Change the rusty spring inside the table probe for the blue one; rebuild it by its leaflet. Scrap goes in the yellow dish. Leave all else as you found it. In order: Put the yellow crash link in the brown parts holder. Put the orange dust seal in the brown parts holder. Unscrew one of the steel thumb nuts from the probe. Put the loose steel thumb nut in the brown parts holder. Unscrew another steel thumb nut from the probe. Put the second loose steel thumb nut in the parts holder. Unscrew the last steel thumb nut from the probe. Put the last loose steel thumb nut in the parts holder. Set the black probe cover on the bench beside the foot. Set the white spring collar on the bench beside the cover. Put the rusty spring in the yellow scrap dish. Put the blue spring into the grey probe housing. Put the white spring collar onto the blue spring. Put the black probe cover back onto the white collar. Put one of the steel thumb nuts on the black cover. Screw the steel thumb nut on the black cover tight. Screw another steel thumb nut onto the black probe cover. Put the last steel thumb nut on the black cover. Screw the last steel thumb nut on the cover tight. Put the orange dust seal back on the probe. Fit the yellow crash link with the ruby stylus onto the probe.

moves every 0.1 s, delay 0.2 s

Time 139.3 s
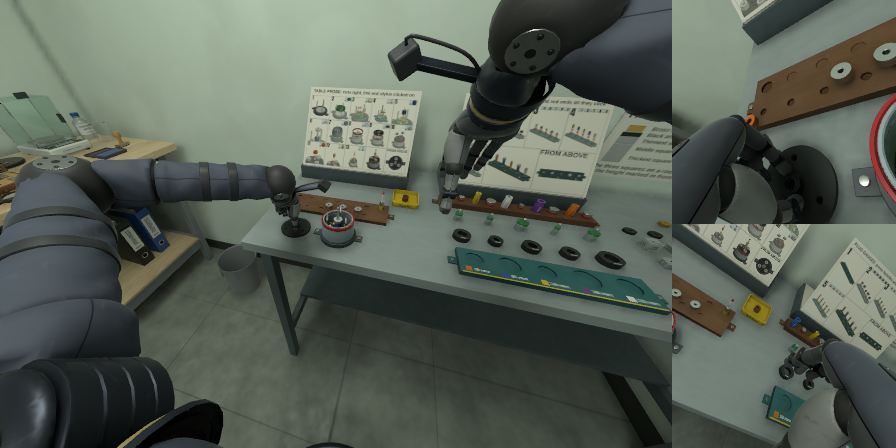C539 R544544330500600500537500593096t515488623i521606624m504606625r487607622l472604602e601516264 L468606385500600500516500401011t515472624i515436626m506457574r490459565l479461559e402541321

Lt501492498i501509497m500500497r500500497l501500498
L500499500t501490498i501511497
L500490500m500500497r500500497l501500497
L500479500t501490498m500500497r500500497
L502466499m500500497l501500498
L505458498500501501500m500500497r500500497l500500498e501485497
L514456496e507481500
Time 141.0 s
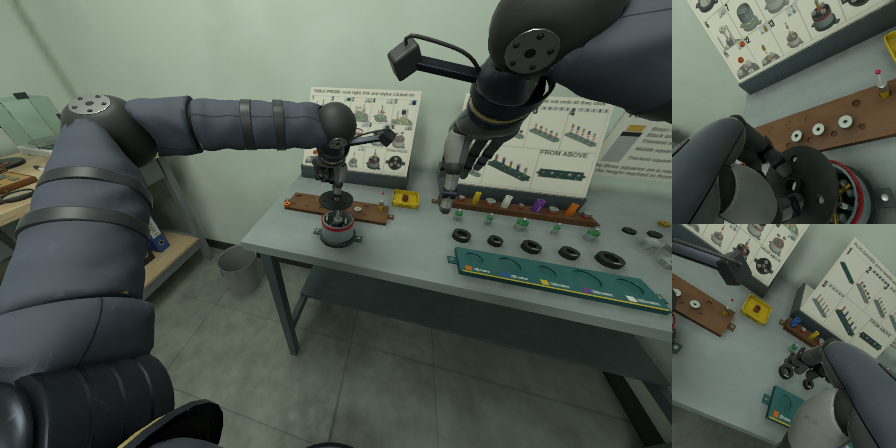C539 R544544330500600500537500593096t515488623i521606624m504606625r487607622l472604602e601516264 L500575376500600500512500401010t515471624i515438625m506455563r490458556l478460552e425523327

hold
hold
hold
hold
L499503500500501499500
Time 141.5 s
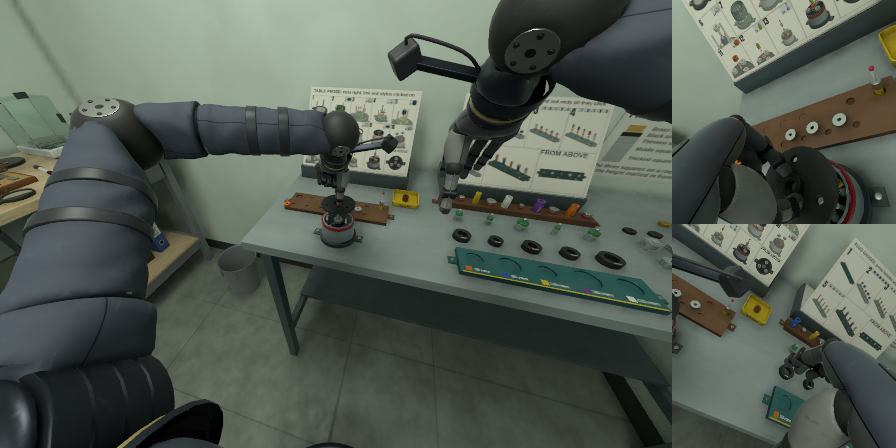C539 R544544330500600500537500593096t515488623i521606624m504606625r487607622l472604602e601516264 L501578376500600500512500401010t515471624i515438625m506455563r489457556l478459551e426524328

L499507501500502499500
L500509501501502500500
L500508500
L500507500500500500500
L500507499
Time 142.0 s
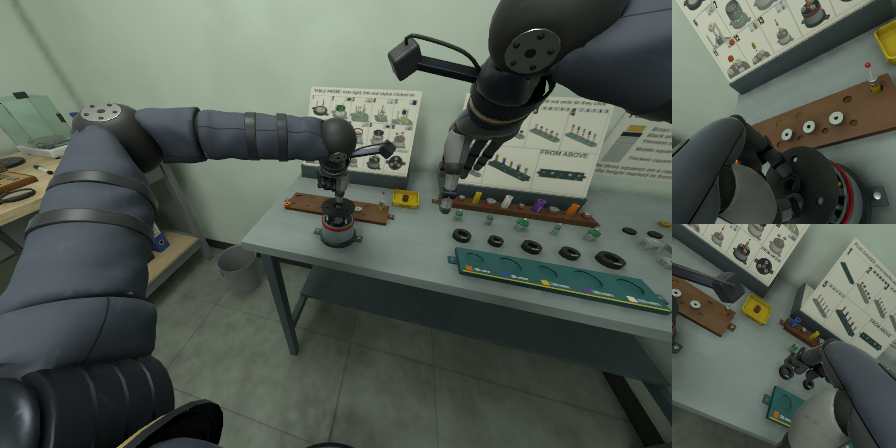C539 R544544330500600500537500593096t515488623i521606624m504606625r487607622l472604602e602516264 L501581376500600501510501400010t515471624i515438625m506455563r489457556l478459551e425526328

L500507500
L500508500
L500509500e502501501
L500510499e501499500
L501509499e501502501
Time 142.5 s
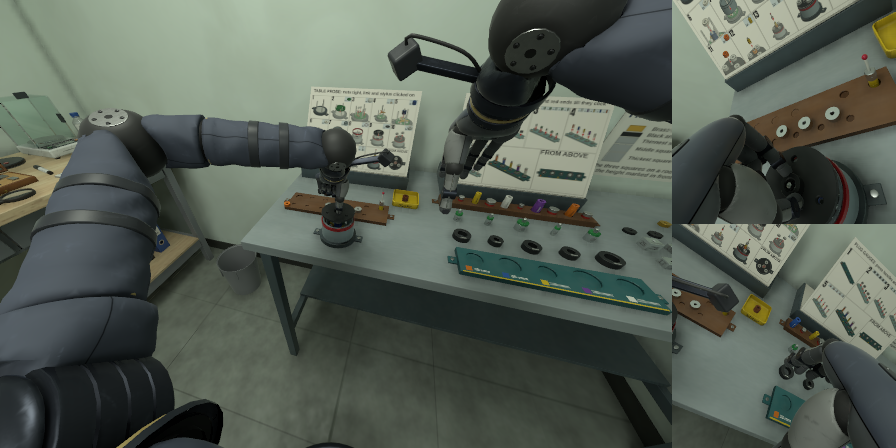C539 R544544330500600500537500593096t515488623i521606624m504606625r487607622l472604602e601516264 L501586376500600501510501400010t515471624i515438625m506455563r489457556l478459551e425528329

L500509500
hold
L500502500
hold
hold
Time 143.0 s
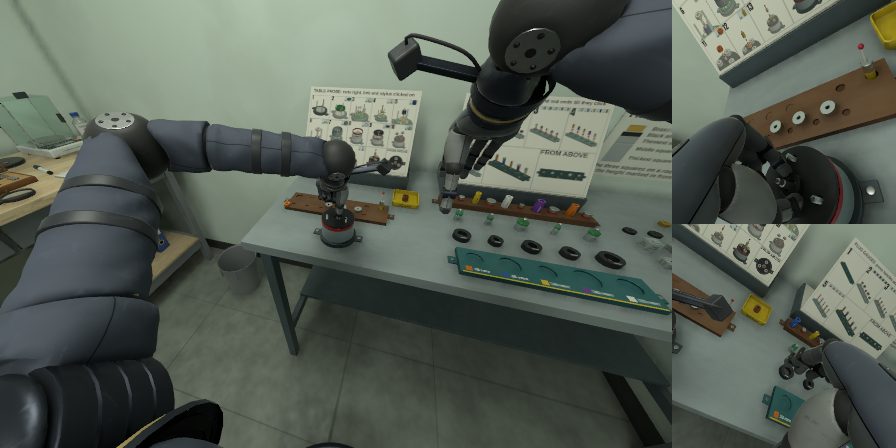C539 R544544330500600500537500593096t515488623i521606624m504606625r487607622l472604602e601516264 L501590376500600501510501400010t515471624i515438625m506455563r489457556l478459551e425529329

Lt500493499i501507498
Lt500498500i500502500
Lt500501500i500499500
Lt500502500i500498500
Lt500503500i500497500
Lt500503500i500497500
Li500496500m500500502r500501502l500501501
Lt501501500i500497500m500501505r500501504l500501503
Lm500500506r501503504
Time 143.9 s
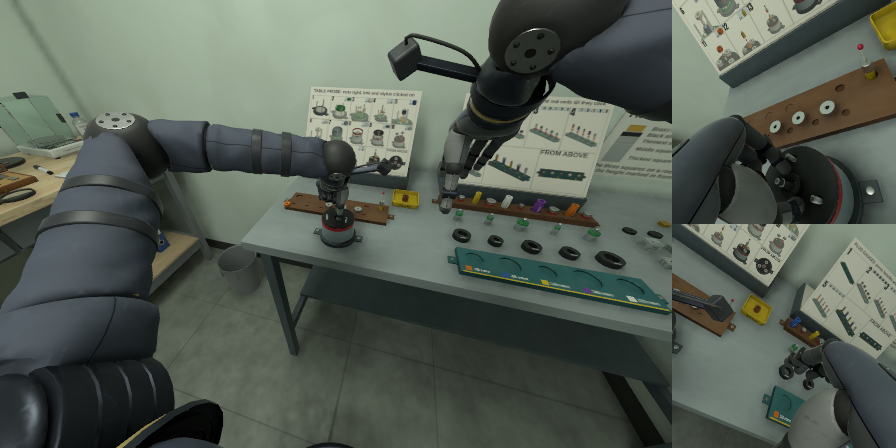C539 R544544330500600500537500593096t515488623i521606624m504606625r487607622l472604602e601516264 L501590376500600501510501400016t514475624i515434626m506455563r489457556l478459551e426529330

Li500499500m500501504r500501505l501501505
L500498500m500500502
L500489500m500500502r500500503
L499478501500499500500m500500502r500500502l500500502
L498472505500495500500m500500502r500500502
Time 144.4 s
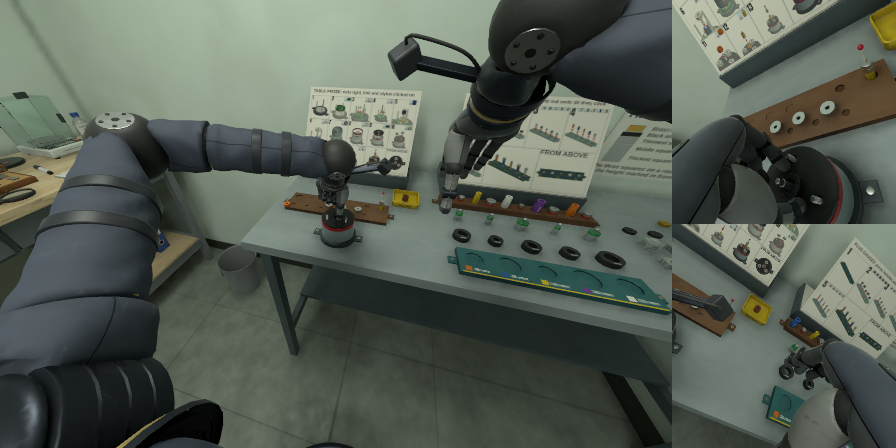C539 R544544330500600500537500593096t515488623i521606624m504606625r487607622l472604602e601516264 L501589376500600501510501400017t515476624i515431626m506456569r490459562l478460557e426529329

L497472512500491500500m500500502r500500502l500500502
L495486527500488500500m500500502r500500502e514493502
L492503540500486500500m500500502l501500501e518501506
L490512547500485500500m500500502e522506508
L489514547500484500500m500500502e525512510
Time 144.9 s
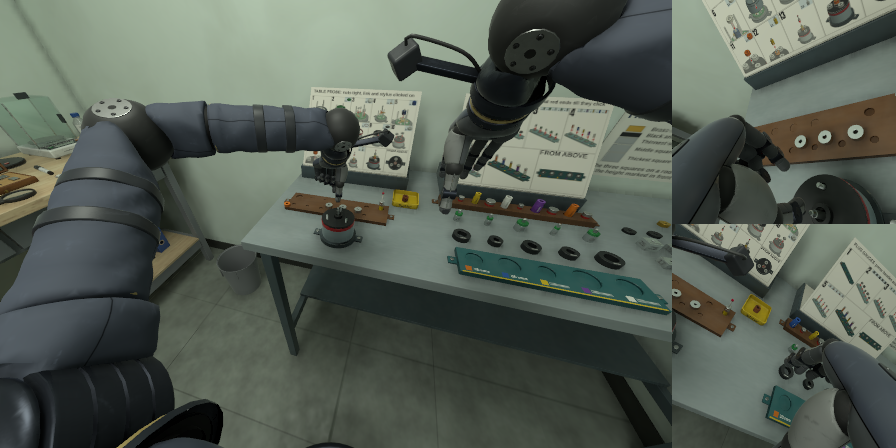C539 R544544330500600500537500593096t515488623i521606624m504606625r487607622l472604602e601516265 L499579385500600501524501403017t515476624i515431626m506457572r490460565l478461559e428525329

L490517542500483500500e527514510
L491523536501483500500
L494529525501485501500
L497531514501487501500
L499525506501492500500
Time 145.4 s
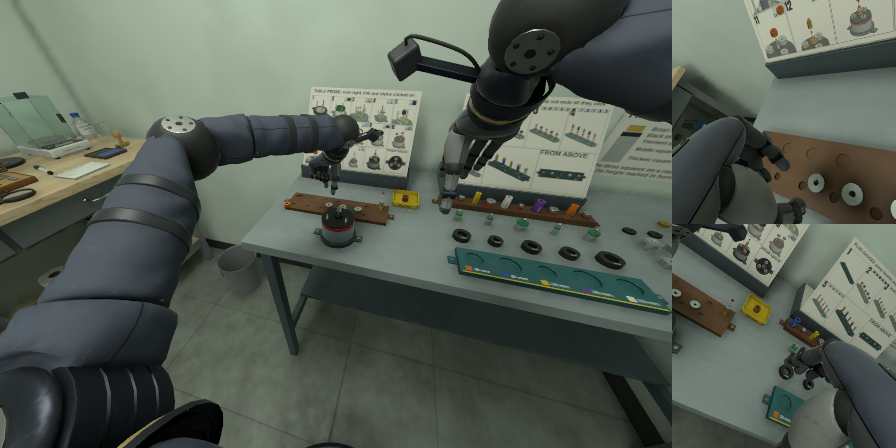C539 R544544330500600500537500593096t515488623i521606624m504606625r487607622l472604602e601516264 L493588407500600500552499415017t515476624i515431626m506457574r490460566l479461559e442531334

L499517502501496500500
L500508499
L500502499
L500500500500500500500
hold
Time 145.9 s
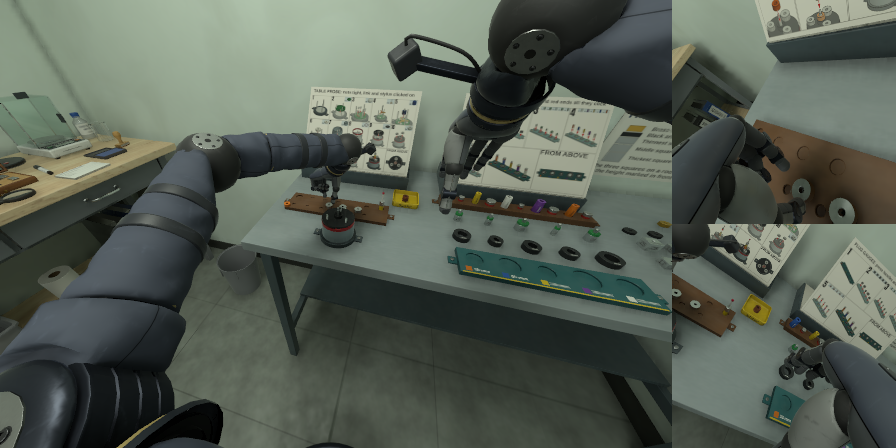C539 R544544330500600500537500593096t515488623i521606624m504606625r487607622l472604602e602516264 L493598409500600500561500421017t515476624i515431626m506457574r490460566l479461559e448538336

L500501500t500501500i500499499
L500506499
L500511498i500499500
L500512499
L500510500
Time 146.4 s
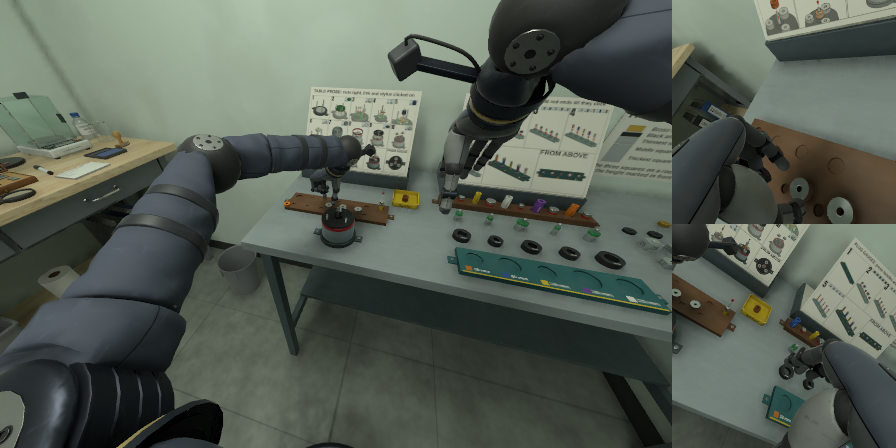C539 R544544330500600500537500593096t515488623i521606624m504606625r487607622l472604602e601516264 L493600409500600500561500421018t515477624i515430625m506457574r490460566l479461559e448538336

L500508500
L500506500e502500500
hold
L501500499
hold
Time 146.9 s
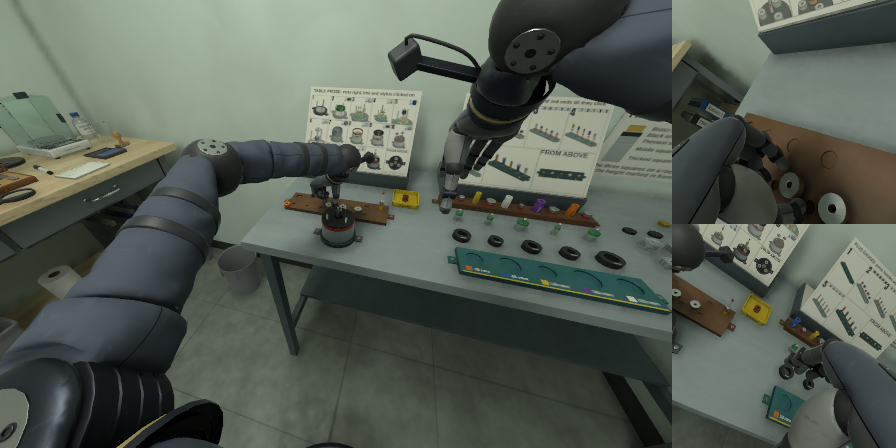C539 R544544330500600500537500593096t515488623i521606624m504606625r487607622l472604602e601516264 L493605409500600500561500421019t515477624i515429625m506457574r490460566l479461559e448540337

L500500500
Lt500496500i500504500
Li500505500
L499500500t500496500i500505500
Lt500496500i500505500
Li500505500
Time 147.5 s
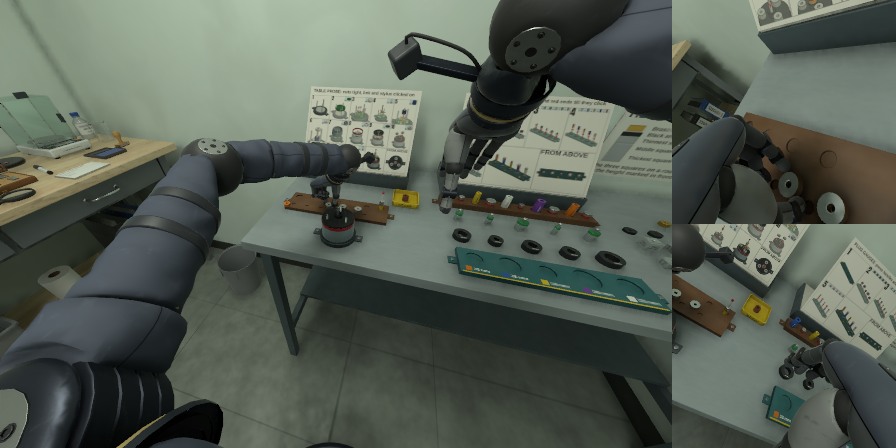C539 R544544330500600500537500593096t515488623i521606624m504606625r487607622l472604602e601516264 L493605409500600500561500421015t515474624i515432626m506457574r490460566l479461559e448540337

Lt500501500i500503500
Lt500497499i500504498
Lt500492498i501508497m500500497r500500497l500500498
L500498499t501489497i501509497
L500489499500498500500m500500497r500500497l501500497
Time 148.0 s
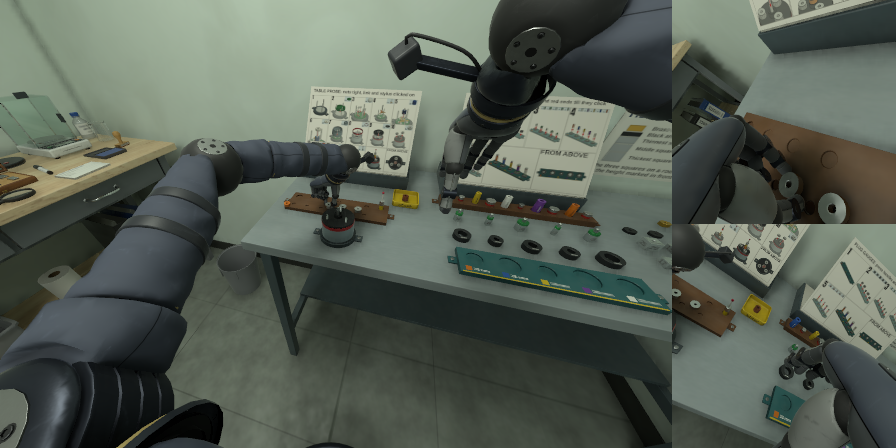C539 R544544330500600500537500593096t515488623i521606624m504606625r487607622l472604602e601516264 L493605409500600500561500421011t515473624i515437625m506457574r490460566l479461559e448540337

L500478499500495500500m500500497r500500497
L502467498500491500500m500500497l501499498
L503461493500486500500m500500497r500500497l500500498
L506462484500483500500e515481495
L511469474500482500500t500492498m500500497r500499497l500500498
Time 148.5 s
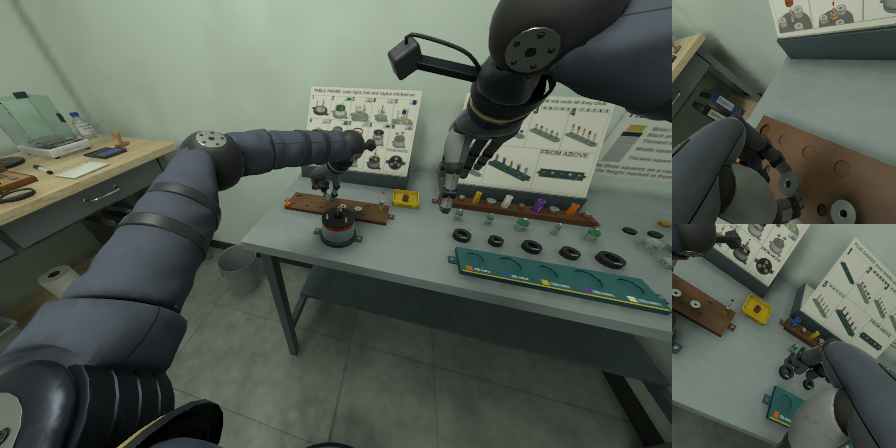C539 R544544330500600500537500593096t515488623i521606624m504606625r487607622l472604602e602516264 L493594408500600500569500428010t515471624i515437625m507456569r490460561l479460555e450537336

L514478464500482500500
L516487457499482500500m500500497r500499498l500499498
L516493459499484501500
L514498466499486501500m500499498r500499498l500499498e511491496
L508506479499490500500e509491496
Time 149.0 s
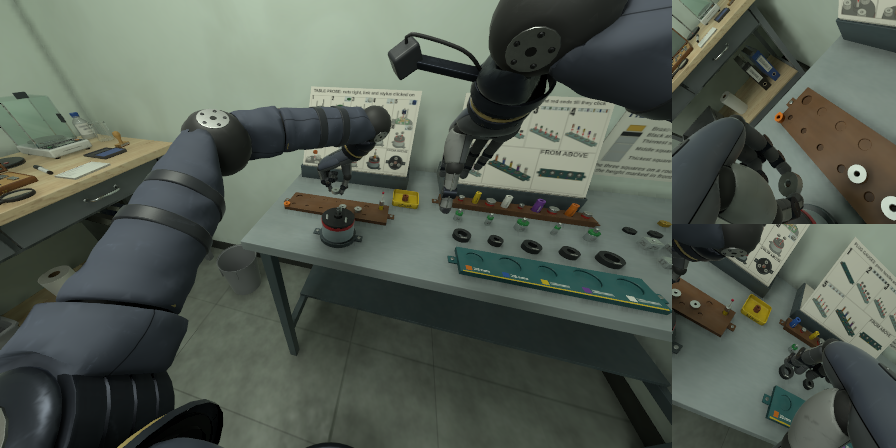C539 R544544330500600500537500593096t515488623i521606624m504606625r487607622l472604602e601516264 L500581391500600501589500454010t515471624i515437625m507456565r490459558l478460553e455529334

L503511491500494500500e507498499
L500509498e503502500
L500504500
L500500499499500500500
hold
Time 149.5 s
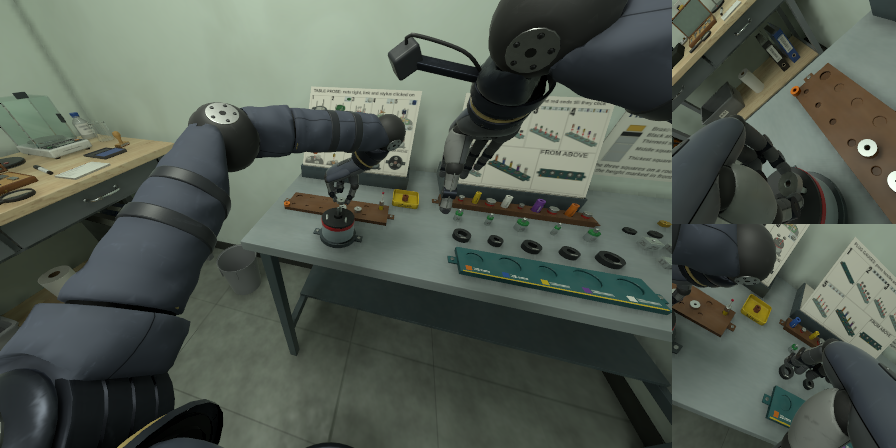C539 R544544330500600500537500593096t515488623i521606624m504606625r487607622l472604602e601516264 L503584384500600501594500466010t515471624i515437625m507455563r490458556l478459551e459526332

hold
L500503500498500500500
L500507500497500501500
L500508500
L500507500
